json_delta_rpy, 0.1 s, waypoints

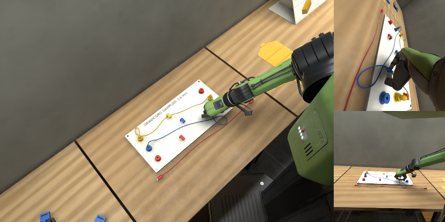R 258 -370 30, 12 -33 -94, 95 30 1, 3, tips 17 34 107, 18 59 108, 6 44 66, -10 42 59. Base. Camera 415 230 1104, 3 -51 -86, -100 4 -6

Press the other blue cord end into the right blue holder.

{"arm": {"position": {"x": -0.9, "y": 1.3, "z": 20.3}, "rotation": {"roll": 5.1, "pitch": -3.1, "yaw": 1.6}, "grip": 0.00, "thumb": {"thumb_x": 0.2, "thumb_y": 2.7, "thumb_z": -1.0}, "index": {"index_x": 0.3, "index_y": -2.3, "index_z": -1.2}, "middle": {"middle_x": 0.0, "middle_y": 0.6, "middle_z": -0.5}, "ring": {"ring_x": 0.0, "ring_y": 0.3, "ring_z": -0.9}}}
